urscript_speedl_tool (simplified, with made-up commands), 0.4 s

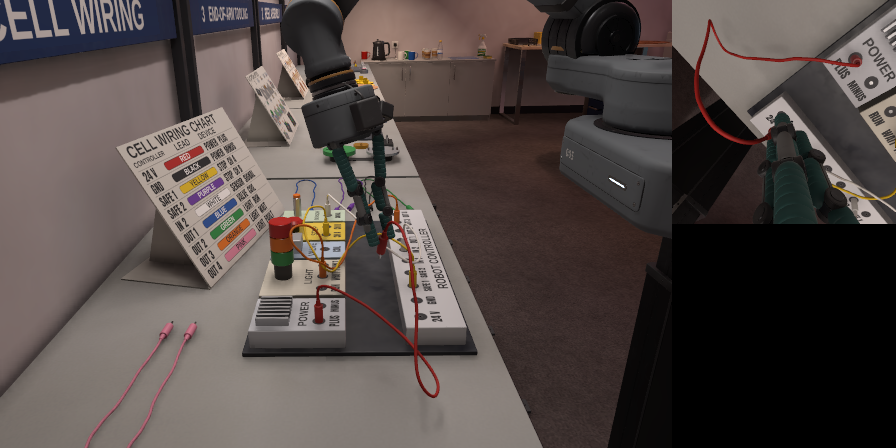R 52 289 682, 27 94 -18, -96 27 -4, 16. Base. Camera 475, -1 37 93, 100 2 0

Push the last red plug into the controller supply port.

speedl(in_tool([-0.071, -0.077, 0.121, 0.22, 0.60, 0.08]), a=5)
rq_move(238)
set_base([0.000, 0.000, 0.000])
